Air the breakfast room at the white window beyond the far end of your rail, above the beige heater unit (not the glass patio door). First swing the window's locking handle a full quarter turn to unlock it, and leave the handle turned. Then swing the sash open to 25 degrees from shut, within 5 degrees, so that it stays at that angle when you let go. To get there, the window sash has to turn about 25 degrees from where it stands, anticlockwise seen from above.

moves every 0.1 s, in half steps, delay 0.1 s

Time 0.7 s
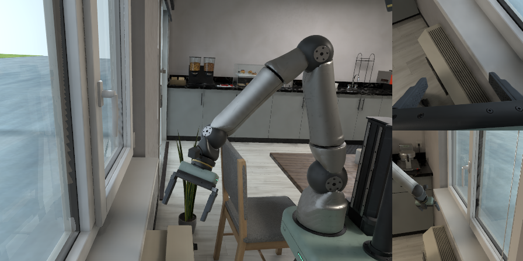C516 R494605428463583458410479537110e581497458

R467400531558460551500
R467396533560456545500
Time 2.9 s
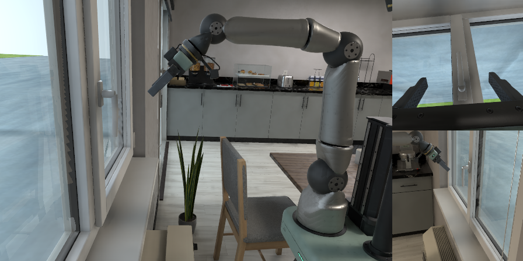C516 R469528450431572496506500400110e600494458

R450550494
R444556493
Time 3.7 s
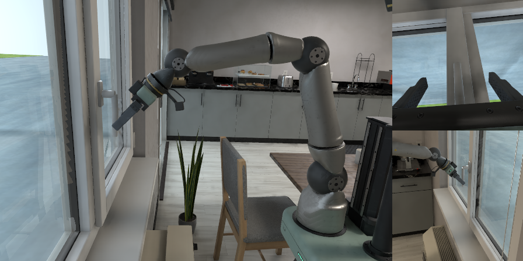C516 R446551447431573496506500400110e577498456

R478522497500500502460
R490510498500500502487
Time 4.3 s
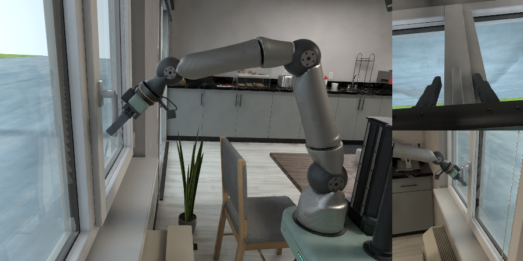C516 R442556446431572496506500400044e572500455

R500500500500500500472
hold
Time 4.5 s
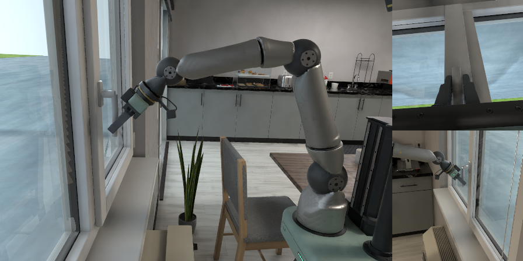C516 R442556446431572496506500400018e572500455

R500500498
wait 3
R500500506508500500500
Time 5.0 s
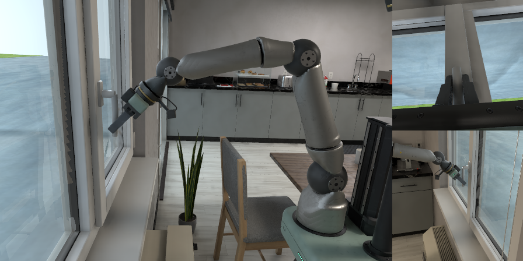C516 R442556447431572496506500400017e572500455

R499500514518500501500
R499498528532500501500
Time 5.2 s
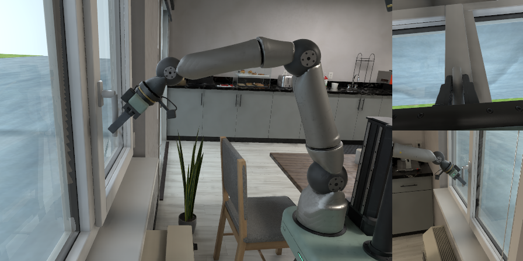C516 R442556447431572497506501400017e572500455

R498496542542500502500
R496492554548500502500
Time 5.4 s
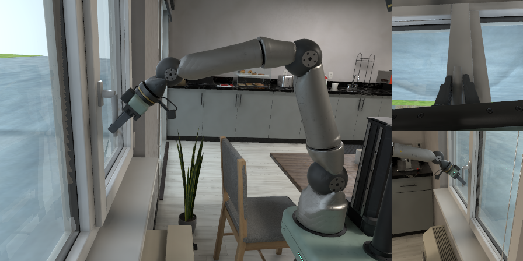C516 R442555447430571503507511401019e572500454

R495488560550502502500
R495482560550504502500
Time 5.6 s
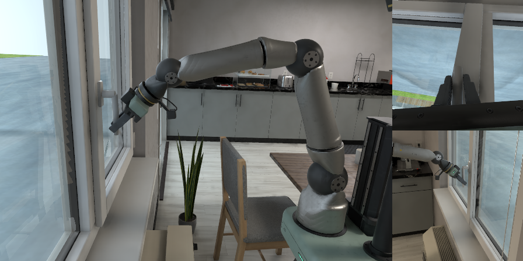C516 R441555451429570512508525404019e572501452

R497478560550504502500
R497472558550504504500
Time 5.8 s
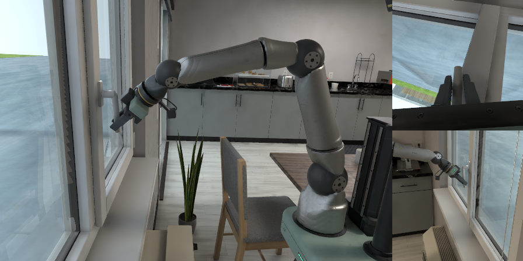C516 R441554455429567523507539408019e572501450

R497468556550504504500
R498464554550504504500
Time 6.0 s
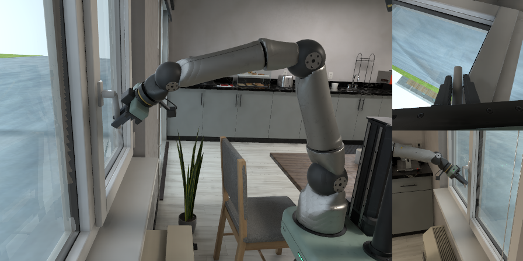C516 R441553458428562532507553415019e572501449

R498460550548504504500
R498456546548504506500
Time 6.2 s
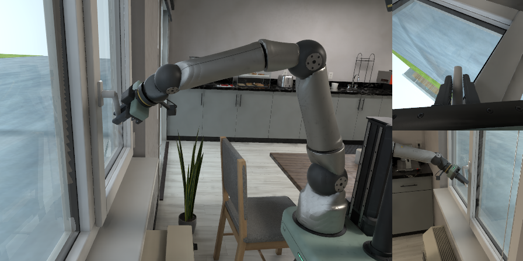C516 R441550462428556541507565424019e572501447

R498452544550504506500
R498450540550502506500
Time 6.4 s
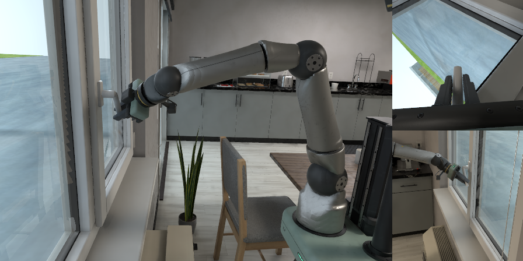C516 R440548465428549549506575434018e572502445

R498448534548502506500
R499446530548502508500
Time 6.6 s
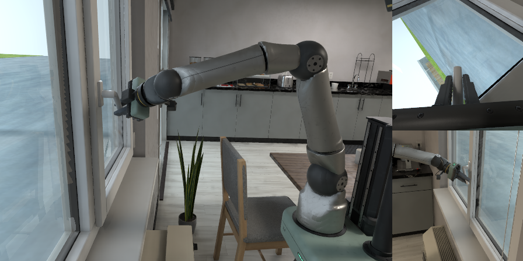C516 R440545467427540556506584447018e571502443

R499444526548502508500
R499442522548502508500
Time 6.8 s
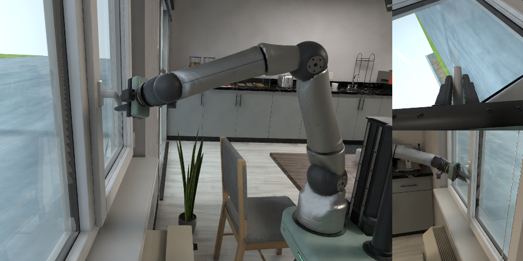C516 R440541469427531561505591459017e571502442

R499442516548500508500
R500432510548500508500
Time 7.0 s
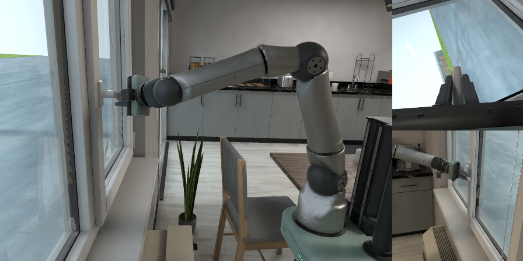C516 R440537471427521565504596473017e571503440

R500432508548500508500
R500440504538500508500
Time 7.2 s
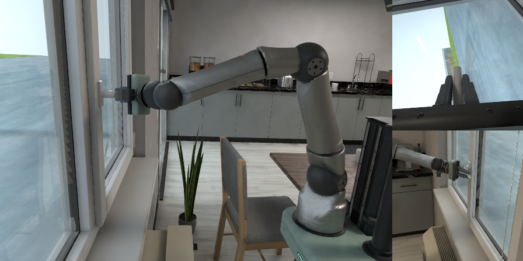C516 R440533472427510567503599489017e571503439

R500452500526500507500
R500460500516500507500
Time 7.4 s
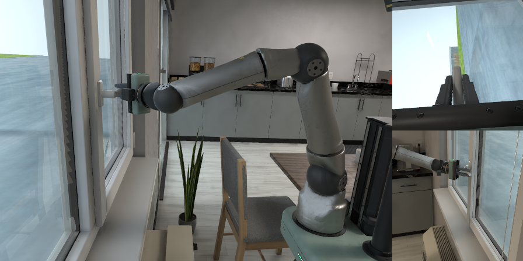C516 R440530472426502568503600500017e570503438

hold
hold
R508472500506498508500
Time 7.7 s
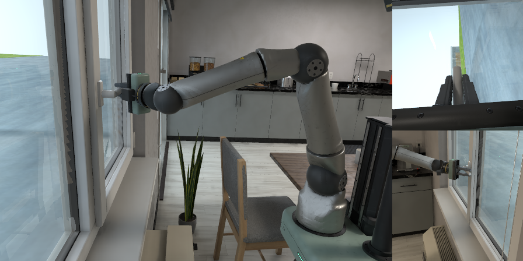C516 R440530472427501568503600501017e570504438

R518478503504496506500
R536484506502492506500
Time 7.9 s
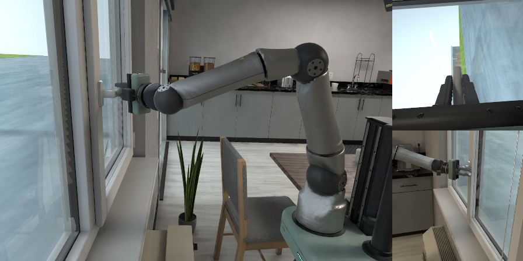C516 R440530472426501567502600501017e571503438

R550490508500488506500
R560490511500486504500
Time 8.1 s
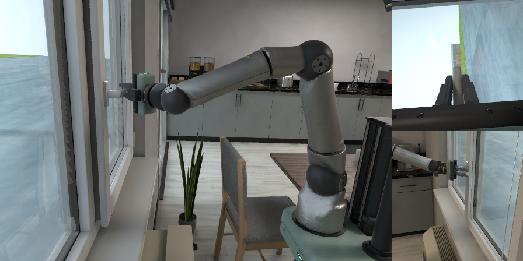C516 R445530472424501564501600501017e574501440

R565492513500486502500
R567492517500486502500
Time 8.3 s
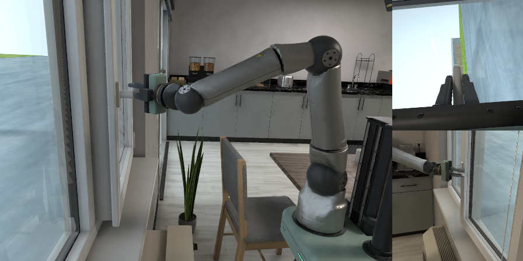C516 R451530474420500560501600500017e581498445

R569492519500486502500
R567494521500486502500
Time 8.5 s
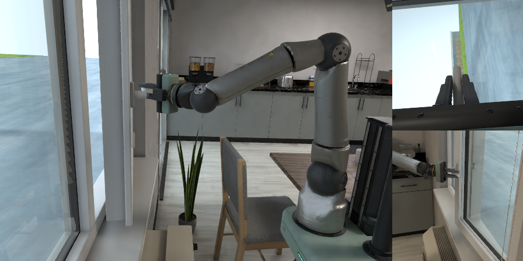C516 R459530476416500554501600500017e590496452

R567494523500486502500
R567494525502486502500
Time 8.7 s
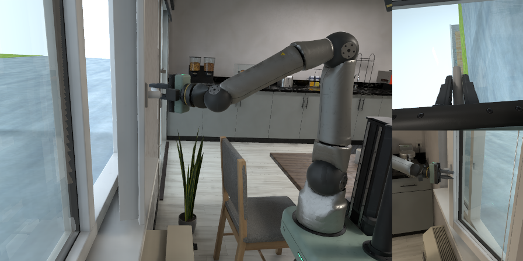C516 R467530478413500549500600500017e598494459

R565494527500486502500
R563494529500488502500
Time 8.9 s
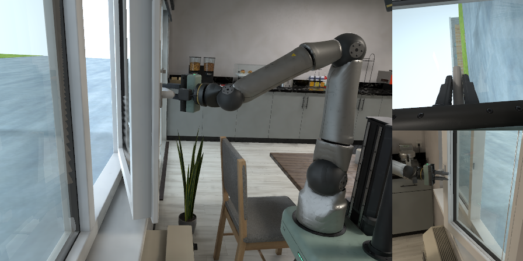C516 R474530481410500543500600500017e608495466

R559494529500488502500
R551494526502490500500
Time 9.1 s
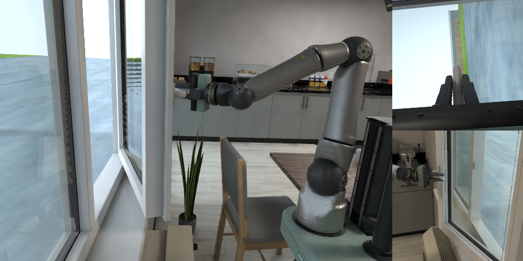C516 R481530484407500537500600500017e617496473

R543494524502492500500
R529494515500494502500
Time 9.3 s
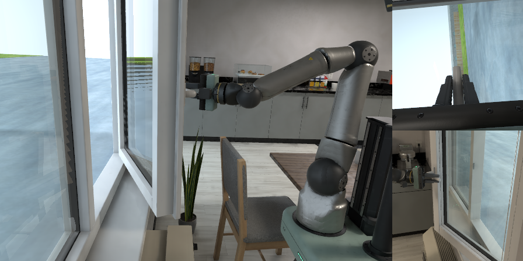C516 R486530487406500533501600501017e624498479

R518494511500496502500
R508494504
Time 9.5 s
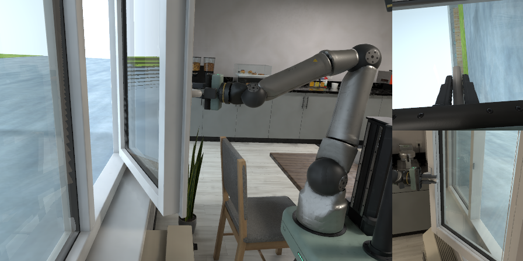C516 R489530489405500530500600500017e630500483

hold
hold
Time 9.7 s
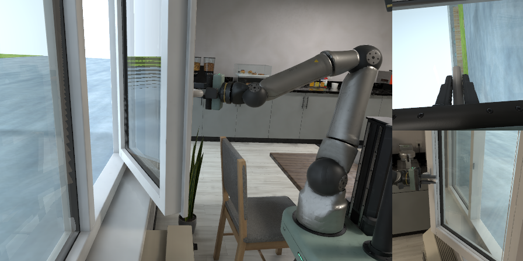C516 R490530489405500530500600500017e631501484

R500494500502502502500
R500500500500502502520
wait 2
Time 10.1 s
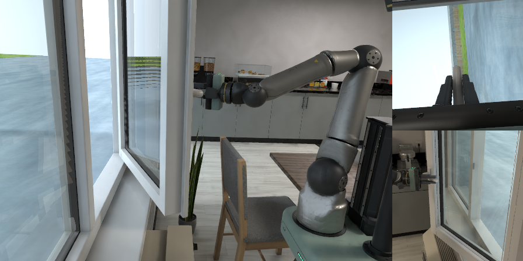C516 R490530489405500530500600500019e631501484

R500504498
R502502502502502500540
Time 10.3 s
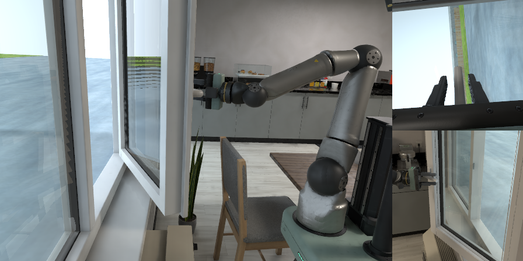C516 R490530490405499531499600500037e630501483

R507502518502510500540
R514502537500518500540
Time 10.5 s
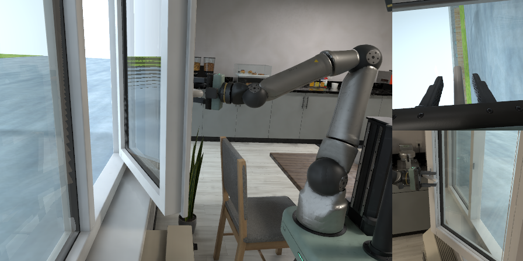C516 R490530490405499531499600501067e630501483

R524500551500528500533
R531500561500534500500
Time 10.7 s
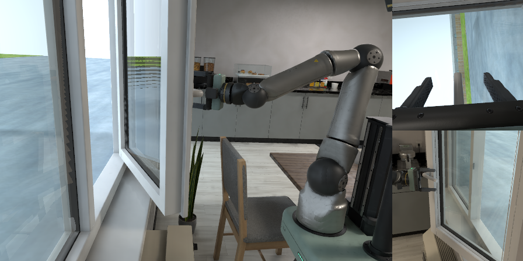C516 R491530494407499538499600501106e631500482

R537500564500536500500
R543500564500538500500
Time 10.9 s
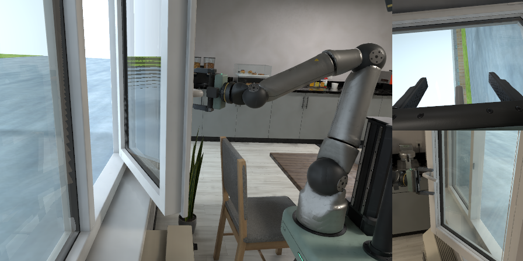C516 R495530500413499549499600501110e631500479

R547500558500538500500
R548500554500538500500
